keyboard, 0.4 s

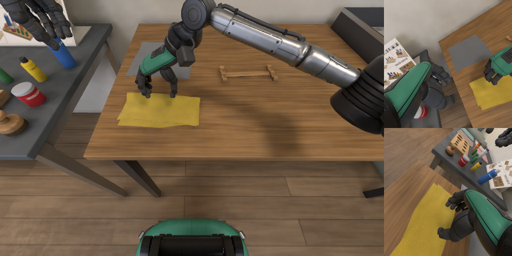R -92 315 328, -1 100 0, -100 -1 6, 56, tips 15 12 124, 21 82 125, 4 82 125, -13 83 121, -27 84 109. L -265 153 318, 17 99 0, 0 0 -100, 30, tips 15 -24 125, 21 -69 125, 4 -69 126, -13 -69 122, -27 -71 109. Base. Head 0 43. Camera 387, 0 83 55, 100 0 0

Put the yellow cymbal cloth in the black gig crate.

R> a9 f36 s4 x1
